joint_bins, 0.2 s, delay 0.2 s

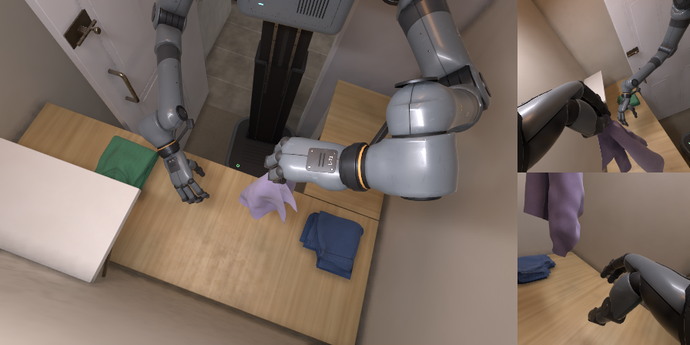R joints -2 29 -17 105 58 -43 -6, 528 -151 1050, 5 50 -87, 91 34 24, 66, tips 17 6 124, 27 88 125, 6 88 125, -16 88 121. L joints 63 46 -27 94 108 -89 -27, 556 57 1427, -13 -15 -98, -4 99 -15, 0, tips 16 -45 121, 24 -57 125, 6 -55 124, -13 -50 121. Torso joints 936. Base. Camera 749 6 1887, -34 1 -94, -21 97 8

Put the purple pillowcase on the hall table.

133 126 135 118 153 119 131 187 128 127 128 128 128 128 128 130 128 128 128 128 128 128 128 128 128 128 128 0 128 128 128 128 128 128 128 128 128 128 128 128 128 128 128 128
